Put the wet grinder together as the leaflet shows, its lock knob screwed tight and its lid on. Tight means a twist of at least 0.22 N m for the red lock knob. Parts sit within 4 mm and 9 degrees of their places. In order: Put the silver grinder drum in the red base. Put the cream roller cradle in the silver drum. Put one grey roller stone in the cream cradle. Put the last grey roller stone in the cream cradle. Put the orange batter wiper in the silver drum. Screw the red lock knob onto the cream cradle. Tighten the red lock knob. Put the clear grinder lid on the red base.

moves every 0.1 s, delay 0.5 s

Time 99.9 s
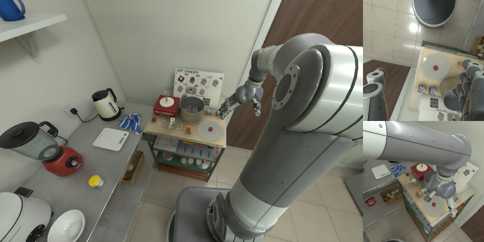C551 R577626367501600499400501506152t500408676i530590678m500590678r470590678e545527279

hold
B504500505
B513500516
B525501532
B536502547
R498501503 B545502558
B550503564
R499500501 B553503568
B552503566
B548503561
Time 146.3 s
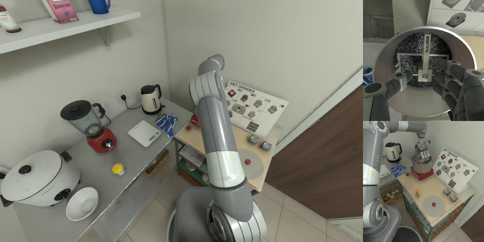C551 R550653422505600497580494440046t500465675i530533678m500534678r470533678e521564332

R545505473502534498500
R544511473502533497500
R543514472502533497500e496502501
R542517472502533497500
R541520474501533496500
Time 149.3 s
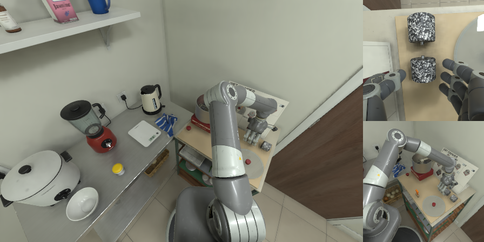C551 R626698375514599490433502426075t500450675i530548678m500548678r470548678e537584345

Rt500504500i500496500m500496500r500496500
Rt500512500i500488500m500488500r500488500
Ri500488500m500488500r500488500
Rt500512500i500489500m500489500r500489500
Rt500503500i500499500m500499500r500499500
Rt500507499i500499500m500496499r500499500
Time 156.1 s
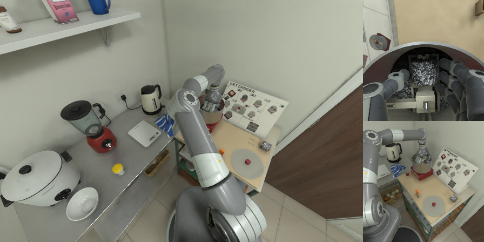C551 R557670416514599490432502427062t500457676i530542678m500542678r470540678e501586337

R500475500
R500468500
R500466500
R500463500
R503463498500500501500
R513466491500499501500
R525471485501499501500t500495500i500504500m500504500r500504500
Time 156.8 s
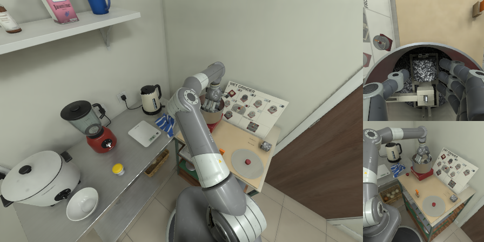C551 R557663416514599490432502427062t500457676i530542678m500542678r470541678e502582336

R535485479502498502500t500492500i500507500m500507500r500507500
R541500474502498503500t500493500m500506500
R544510472502498503500
R545514473503497503500
R544517472503497503500
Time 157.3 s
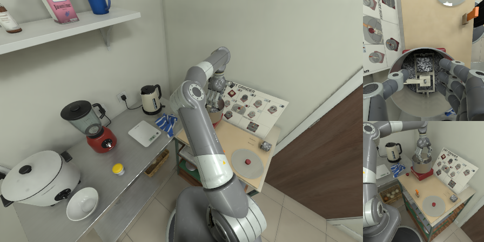C551 R561643414513599491433502426062t500457676i530542678m500542678r470542678e506572332

R543518471503497503500
R542518472503497503500
R542519473502498503500
R541521473502498504500
R541522472503497503500
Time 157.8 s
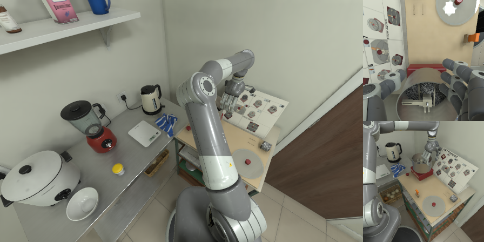C551 R584646400507600497436502423075t500450676i530548678m500548678r470548678e514564330

R540523473503497503500
R538524474503498503500
R538524475503498503500
R539524475503497503500
R539524475503497504500
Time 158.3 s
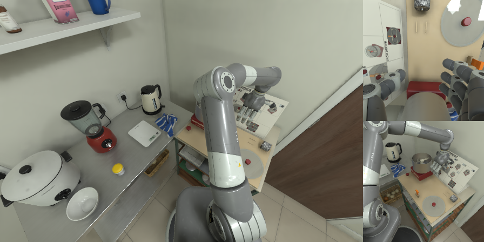C551 R607657384500600502440501420075t500450676i530548678m500548678r470548678e530561331

R538525475503498504500
R537525475502498503500
R534523477
R527518481501499500500
R518512488
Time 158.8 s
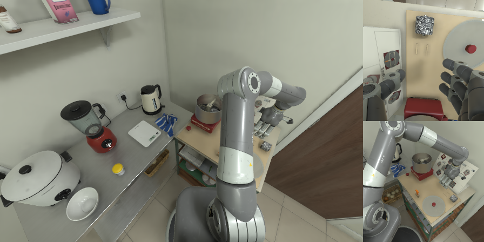C551 R628670371493600507445502417075t500450676i530548678m500548678r470548678e551564334

R510506494501500500500
hold
hold
hold
R500512499t500501500i500499500m500499500r500499500
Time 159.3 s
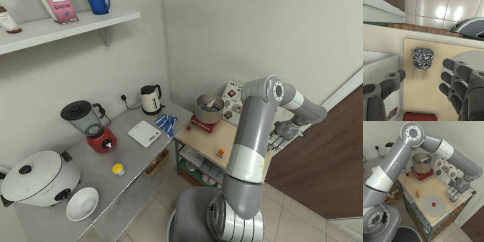C551 R646682359489599509447502415075t500450676i530548678m500548678r470548678e568571334

R501524499
R501529500
R501526500
R500522500
R500516500
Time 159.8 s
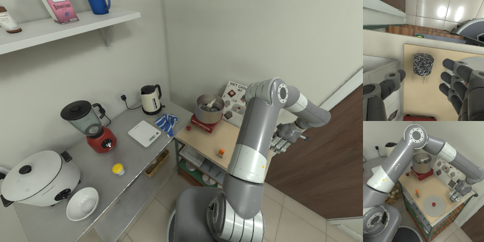C551 R647684358489599510447502415075t500450676i530548678m500548678r470548678e570572334

R500509500
hold
hold
hold
hold
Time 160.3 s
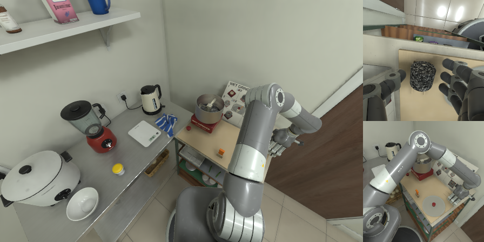C551 R648698358488599510447502415074t500450676i530548678m500547678r470548678e573579337

Rt500508500i500492500m500492500r500492500
Rt500512500i500488500m500488500r500488500
Rt500512500i500488500m500488500r500488500
Rt500501500i500499500m500499500r500499500
Rt500505499i500499499m500499500r500499500
Rt500511498i500496499m500495499r500497499
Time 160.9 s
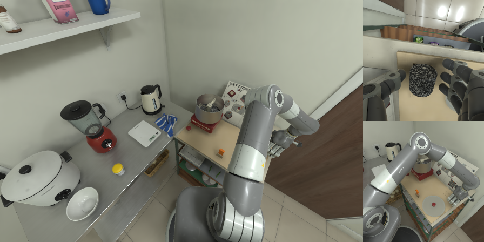C551 R648699358488599510447502415071t500451676i530546678m500546678r470546678e573580337

Rt500515497i500493499m500493499r500494499
hold
Rt500515497i500494499m500489498r500492499
Ri500495499m500488498
R499493498
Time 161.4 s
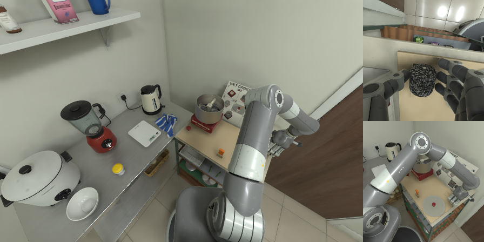C551 R648699358489599510447502415055t500460676i530537678m500538678r470537678e573580337

R499482498
R498468501
R494456503m500487497r500491498
R489450507
R484450510499500500500
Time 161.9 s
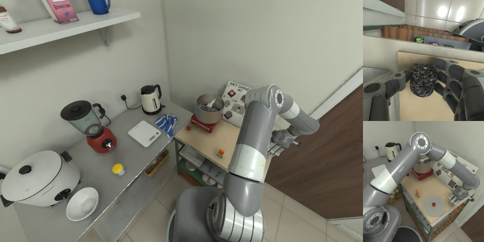C551 R648698357488599510447502415053t500463675i530528677m500539678r470536678e573579337

R478454515
R473457519
R470460521
R467464521
R465468523
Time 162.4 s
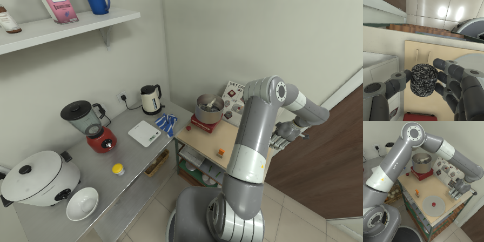C551 R643676360489599510447503415052t500463675i530528677m500539678r470536678e564566332

R463471525
R462473526500500500500
R460476526
R458478526
R457480527
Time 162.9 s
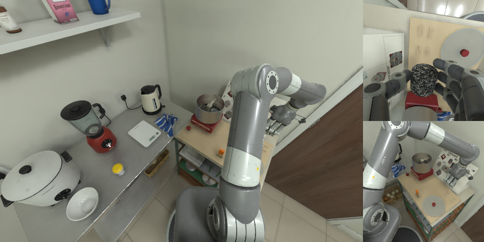C551 R626656372489599509447502415052t500463675i530528677m500539678r470536678e549556327

R457484528
R457487529
R457490529
R456491529
R455492529
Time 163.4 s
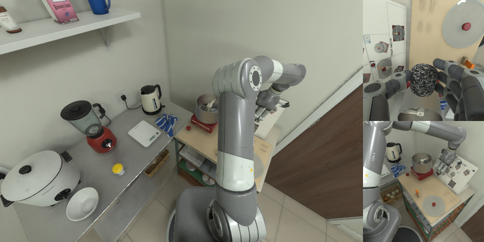C551 R604643386490599509447503415052t500463675i530528677m500539678r470536678e534551323

R455494529500500500500
R455497528
R456500528
R457503528
R457509528
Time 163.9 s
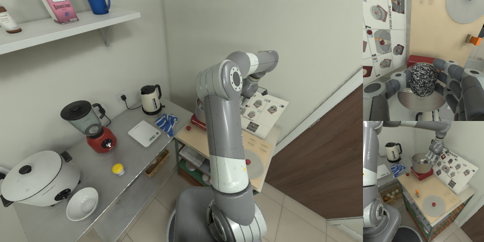C551 R580638402490599509447502415052t500463675i530528677m500539678r470536678e522554323

R460515526
R465522522e485523512
R474526516e488521510
R486525509
R495517503
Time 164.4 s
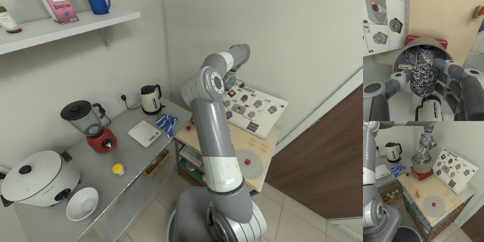C551 R556639418490599508447502415052t500463675i530528677m500539678r470536678e513561327

R499507499500500500500
R500500499
hold
hold
hold
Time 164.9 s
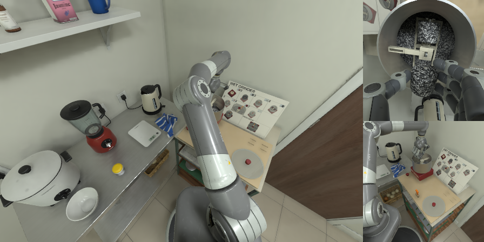C551 R543652426490599508447502415052t500463675i530528677m500539678r470536678e508570332

hold
R501498500
hold
hold
hold
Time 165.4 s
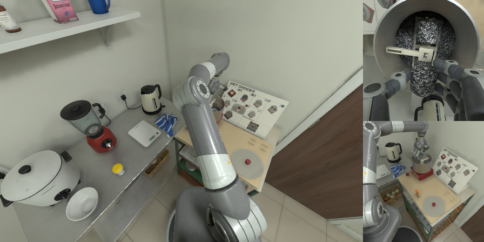C551 R543652426490599508447502415052t500463675i530528677m500539678r470536678e508570332

R499507500501499501500
R498516501502498502500
R499518502
R501515502501499501500
R502513500
R503512500
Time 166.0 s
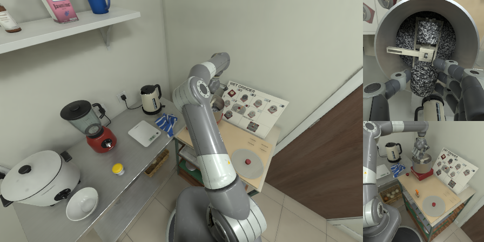C551 R543654426489599509448502415052t500463675i530528677m500539678r470536678e508571332

R503511500
R502510500
R502509500
R502509500
R502510500t500513497i500496499
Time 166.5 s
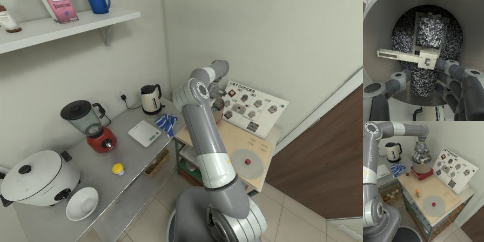C551 R543662426488599510449502414052t500463675i530530677m500539678r470536678e508574334

R501509500
R501505500
hold
hold
R501500501t500510498i500497500m500490498r500493499
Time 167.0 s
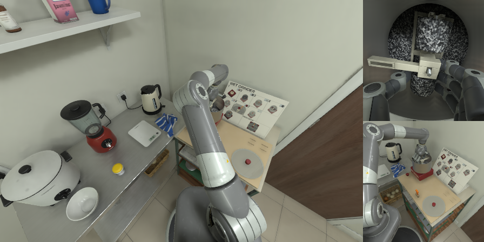C551 R544668426488599510448502414052t500463675i530530677m500539678r470536678e508576335

Rt500503500i500499500m500497500r500498500
Rt500499500i500501500m500501500r500501500
Rt500498500i500502500m500502500r500502500
Rt500497500i500503500m500503500r500503500
Rt500496500i500504500m500504500r500504500
Rt500496500i500509501r500504500
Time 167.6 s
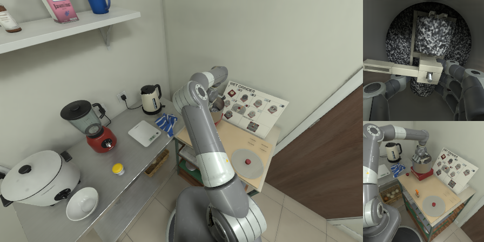C551 R544670427488599510448502414053t500463676i530530677m500539679r470536678e508577336

Ri500509501m500501499
Rt500498500i500506501r500501500
Ri500502500m500497500
Rt500499500m500498500
Rt500499500m500498500
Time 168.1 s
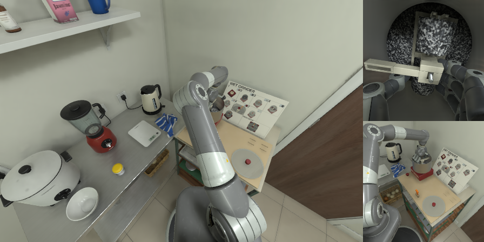C551 R544669427488599510449502414063t500458676i530538678m500544679r470541678e508577336

R500498500
R500489499m500498500
R500478499
R500470499
R500466499
R499464500
R499463498499498500500
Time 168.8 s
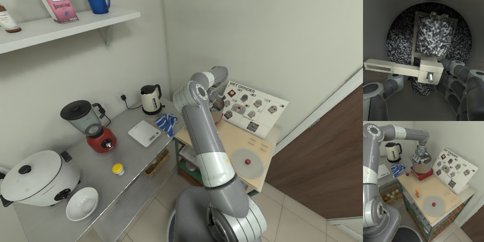C551 R544668426488599510449502414063t500457676i530542678m500543678r470541678e508576335

R502462489499491500500
R506463479499481499500t500496500i500504500m500504500r500504500
R509472467499468499500t500487500i500512500m500513500r500512500
R511484459498457498500t500479500i500520500m500520500r500520500
R512496455498453497500t500479500i500520500m500520500r500520500
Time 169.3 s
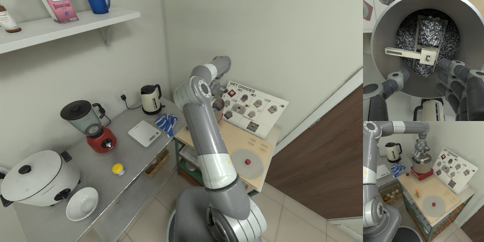C551 R544651426488599510449503414061t500457676i530542678m500541678r470541678e510568331

R512503454498452497500
R511508453499451497500
R511511452499451497500t500497500
R510515452500452497500
R510517454500452497500
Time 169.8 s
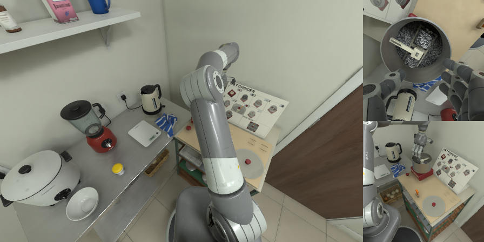C551 R548637410488599502502502400090t500443676i530556678m500556679r470556679e516551319

R510519455501451497500
R509520456501452498500
R508522455501453498500
R508524456502453499500
R509526459502453500500
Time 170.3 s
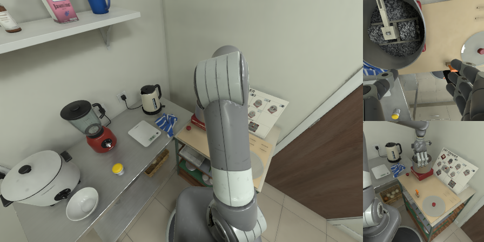C551 R554642384496600495580501441109t500433676i530565678m500565679r470565678e523537302

R510528461502453500500
R509532466502459500500
R507534471502467500500
R505530481501479500500
R504523490500490500500
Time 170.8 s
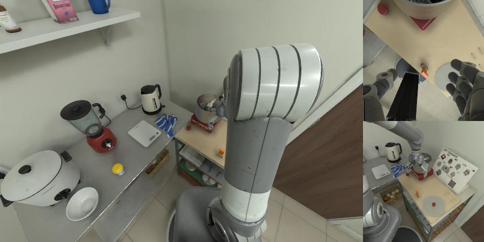C551 R560655360502600499596498529110t500432676i530565678m500565679r470565678e534528284

R502513496
hold
hold
hold
hold
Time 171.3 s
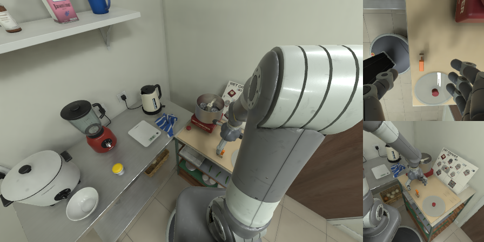C551 R564673345502600503561497580110t500432676i530565678m500565679r470565678e537528285

hold
R500500501
hold
hold
hold
Rt500498500i500503500m500502500r500504500
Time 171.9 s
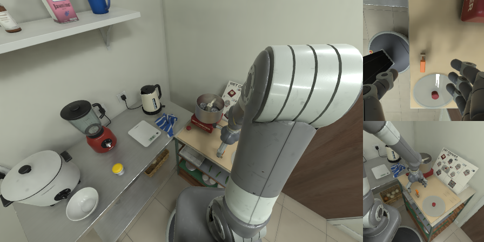C551 R564674345502600503561497579110t500432676i530565678m500565679r470565678e537528286

Rt500492502i500519499m500508501r500519498
Rt500483502i500536493m500516501r500536493
Rt500480501i500547484m500521500r500547484
Rt500483499i500538482m500516499r500538482
Rt500490498i500524485r500523485
Rr500510492
hold
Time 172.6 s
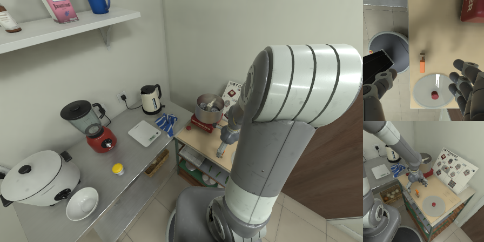C551 R564674345502600503561497579126t500424678i530584677m500574679r470584677e537528286

hold
R500510500t500508500m500492500
R501520500t500511500m500488500e496507521
R501523500500499500500t500510499m500490499e496508523
R500520500t500508499m500490499
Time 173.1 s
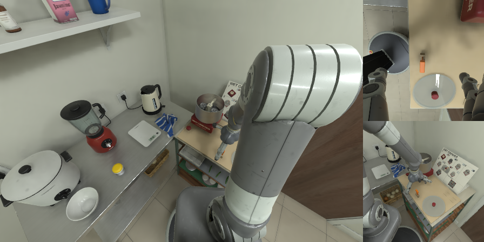C551 R564674345502600503561497579152t500408676i530625657m500590678r470624658e537528286

R500517499t500507499m500489499
R500514499t500507500m500488500
R500508500t500507499m500488500
R500502500t500507499m500487500
Rt500507499m500488500
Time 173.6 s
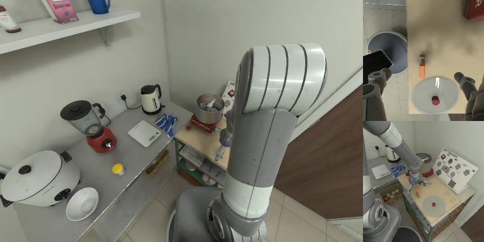C551 R564683345502600503560497580133t500420676i530625657m500576678r470624657e536532295

Rt500508500m500488500
Rt500509500m500488500
Rt500510500m500488500
Rt500510500m500488500
Rt500510500m500488500
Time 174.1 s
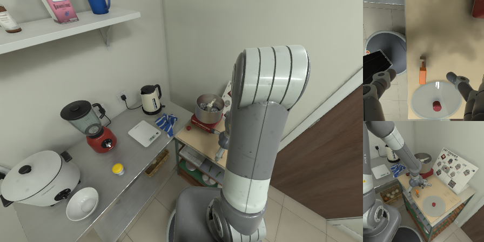C551 R564687345502600503560497580103t500430676i530625657m500557678r470624657e536534299

Rt500510500m500488500
Rt500510500m500488500
Rt500512500m500495500
Rt500512500m500495500
Rt500512500m500497500
